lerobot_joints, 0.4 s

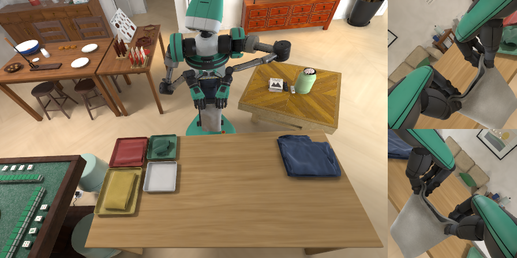R joints 25 23 -31 137 19 -91 24, 421 -49 235, 20 9 -98, 89 40 21, 1, tips 16 40 126, 22 58 126, 5 53 127, -12 47 122, -27 49 109. L joints 106 53 -107 136 41 -59 76, 428 52 236, 19 -9 -98, -89 40 -21, 0, tips 16 -33 125, 24 -48 125, 4 -48 126, -13 -47 121, -28 -49 109. Torso joints 292. Base. Camera 1277 -18 1108, -61 -8 -79, -1 100 -9
{"right_j1.pos": 25.0, "right_j2.pos": 23.5, "right_j3.pos": -30.7, "right_j4.pos": 137.3, "right_j5.pos": 18.9, "right_j6.pos": -91.4, "right_j7.pos": 24.2, "right_grip.pos": 1, "right_thumb_x.pos": 16.0, "right_thumb_y.pos": 39.6, "right_thumb_z.pos": 126.3, "right_index_x.pos": 21.6, "right_index_y.pos": 57.9, "right_index_z.pos": 126.5, "right_middle_x.pos": 4.7, "right_middle_y.pos": 52.9, "right_middle_z.pos": 127.0, "right_ring_x.pos": -12.4, "right_ring_y.pos": 47.5, "right_ring_z.pos": 122.0, "right_little_x.pos": -27.4, "right_little_y.pos": 49.0, "right_little_z.pos": 109.3, "left_j1.pos": 106.2, "left_j2.pos": 53.5, "left_j3.pos": -107.3, "left_j4.pos": 136.1, "left_j5.pos": 40.9, "left_j6.pos": -59.0, "left_j7.pos": 76.1, "left_grip.pos": 0, "left_thumb_x.pos": 16.2, "left_thumb_y.pos": -32.6, "left_thumb_z.pos": 125.1, "left_index_x.pos": 24.4, "left_index_y.pos": -48.1, "left_index_z.pos": 125.0, "left_middle_x.pos": 4.0, "left_middle_y.pos": -47.5, "left_middle_z.pos": 125.8, "left_ring_x.pos": -12.7, "left_ring_y.pos": -46.6, "left_ring_z.pos": 121.2, "left_little_x.pos": -28.0, "left_little_y.pos": -49.0, "left_little_z.pos": 109.1, "t1.pos": 292.1, "forward.pos": 0.0, "left.pos": 0.0, "turn_left.pos": 0.0}

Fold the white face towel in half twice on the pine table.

{"right_j1.pos": 21.2, "right_j2.pos": 25.1, "right_j3.pos": -31.6, "right_j4.pos": 136.5, "right_j5.pos": 16.7, "right_j6.pos": -86.6, "right_j7.pos": 24.1, "right_grip.pos": 0, "right_thumb_x.pos": 17.2, "right_thumb_y.pos": 68.4, "right_thumb_z.pos": 115.4, "right_index_x.pos": 20.2, "right_index_y.pos": 42.8, "right_index_z.pos": 120.6, "right_middle_x.pos": 4.9, "right_middle_y.pos": 43.4, "right_middle_z.pos": 122.1, "right_ring_x.pos": -12.4, "right_ring_y.pos": 47.3, "right_ring_z.pos": 121.9, "right_little_x.pos": -27.5, "right_little_y.pos": 48.9, "right_little_z.pos": 109.3, "left_j1.pos": 102.3, "left_j2.pos": 53.2, "left_j3.pos": -108.8, "left_j4.pos": 135.5, "left_j5.pos": 35.1, "left_j6.pos": -58.2, "left_j7.pos": 77.9, "left_grip.pos": 0, "left_thumb_x.pos": 16.9, "left_thumb_y.pos": -55.7, "left_thumb_z.pos": 116.7, "left_index_x.pos": 20.1, "left_index_y.pos": -36.6, "left_index_z.pos": 120.4, "left_middle_x.pos": 4.8, "left_middle_y.pos": -42.1, "left_middle_z.pos": 122.1, "left_ring_x.pos": -12.7, "left_ring_y.pos": -46.4, "left_ring_z.pos": 121.1, "left_little_x.pos": -27.9, "left_little_y.pos": -49.0, "left_little_z.pos": 109.1, "t1.pos": 292.1, "forward.pos": 0.1, "left.pos": 0.0, "turn_left.pos": 0.0}
